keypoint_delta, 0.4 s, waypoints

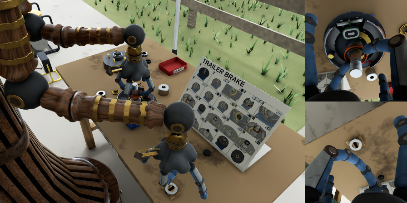R 69 701 411, 0 100 0, 56 0 83, 0, tips 0 -5 162, 116 0 177, 0 8 162, -115 0 177. L -77 666 811, -4 100 1, -94 -4 33, 49, tips 0 34 165, 118 0 177, 0 -35 164, -116 0 177. Base. Camera 797, 0 66 75, 100 0 0

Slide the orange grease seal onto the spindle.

R500501499500499500500499500t500513488i500500500m500478481r500500500 L500514500516501495488499505t500495497i500500500m500505497r500500500 B500500500
